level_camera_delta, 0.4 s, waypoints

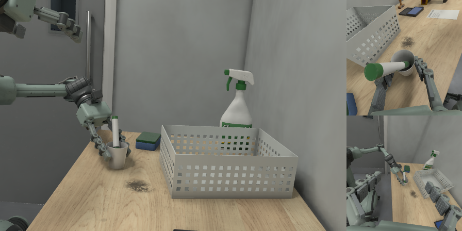R -238 42 728, 26 42 87, 96 -2 -28, 116. L -128 347 933, 57 58 -58, -71 0 -70, 52. Camera 393, 2 24 97, 100 -8 0

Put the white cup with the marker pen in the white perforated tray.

R500500500 L525389499500488499496
